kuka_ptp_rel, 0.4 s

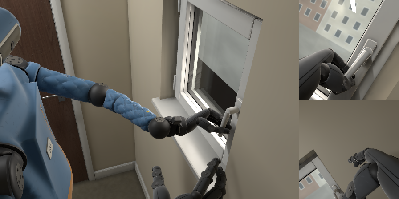R joints -1 50 49 125 -88 53 -121, 404 -420 1649, 53 84 -10, 82 -48 30, 96, tips 17 -13 122, 29 106 124, 6 107 125, -18 107 121. L joints 69 -11 -75 57 -22 -57 152, 678 -176 1466, 70 -67 -27, -72 -64 -27, 0, tips 18 -40 123, 24 -53 124, 6 -48 123, -13 -54 120. Torso joints 730. Camera 232 -714 2060, 26 77 -59, 95 -32 0

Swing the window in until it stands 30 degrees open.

R: PTP_REL {A1 0.01, A2 0.01, A3 0.36, A4 -0.25, A5 0.35, A6 0.27, A7 -0.24}
L: PTP_REL {A1 8.57, A2 3.98, A3 -8.79, A4 4.56, A5 12.33, A6 -4.57, A7 -12.76}
L: SET_index({index_x -0.1, index_y 1.7, index_z -1.4})
L: SET_middle({middle_x 0.0, middle_y 1.0, middle_z 0.0})
SET_torso({t1 -0.8})
